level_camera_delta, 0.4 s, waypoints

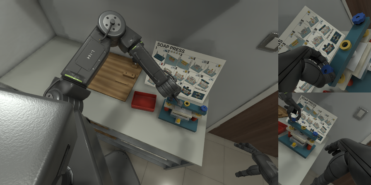R 376 503 52, -21 96 19, 31 -12 94, 81, tips 13 -10 103, 18 89 104, 3 90 105, -11 90 102, -24 88 86. L 202 581 357, 0 100 0, -71 0 -70, 22, tips 21 -24 103, 19 -58 105, 4 -59 104, -8 -34 51, -18 -33 46. Base. Camera 753, 3 83 55, 100 -4 0

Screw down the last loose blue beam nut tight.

R500500499t500500500 L499498501501538499481t491474488i499513497m500514495r500500498l500499498 B500500500
